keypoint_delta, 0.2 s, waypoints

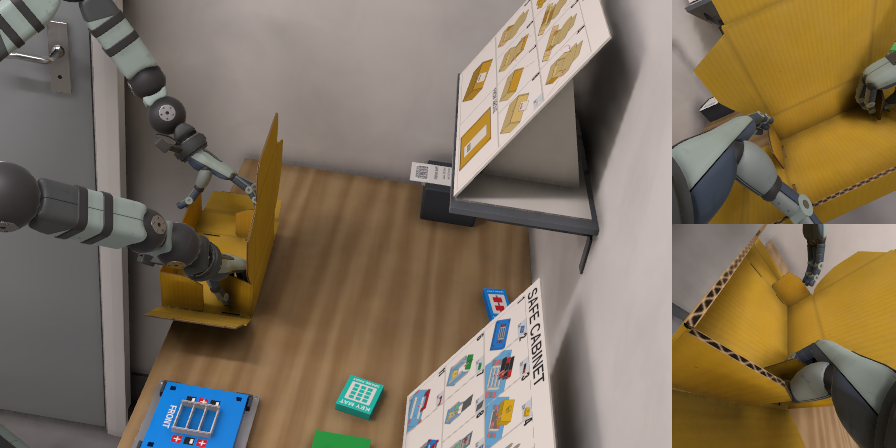R -80 1016 1298, 20 98 0, 55 -11 83, 0, tips 13 35 104, 18 45 105, 4 45 104, -11 45 102. L -117 964 1489, 8 88 -47, -100 8 -3, 81, tips 11 31 89, 18 -110 89, 3 -111 91, -10 -111 88. Base. Camera 1812, 6 54 84, 99 -10 0

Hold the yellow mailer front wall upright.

R501510498495501499495501499t505524487i498480489m500490495r501496499 L501502494503499501494501500t501499500i500500500r500501500 B500500500
